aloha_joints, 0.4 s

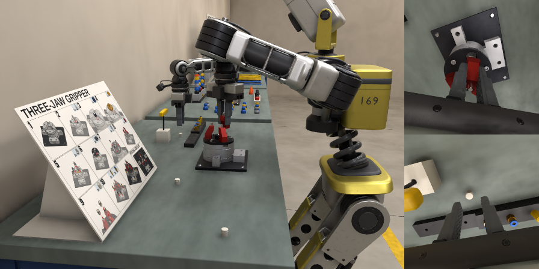R joints 94 47 -97 80 -87 87 34, 520 -287 921, 0 0 -100, -1 -100 0, 30. L joints 112 8 -99 105 -70 80 -28, 329 -39 987, 0 1 -100, -85 53 0, 15. Torso joints 379. Base. Camera 242 1135 1257, 13 -96 -26, -99 -13 0
[1.955, 0.141, -1.723, 1.835, -1.226, 1.396, -0.492, 0.14, 1.638, 0.819, -1.685, 1.401, -1.518, 1.515, 0.590, 0.27, 0.379, 0.000, 0.000, 0.000]

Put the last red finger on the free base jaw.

[1.934, 0.138, -1.744, 1.843, -1.253, 1.374, -0.483, 0.00, 1.638, 0.819, -1.686, 1.401, -1.518, 1.515, 0.590, 0.27, 0.379, 0.000, 0.000, 0.000]
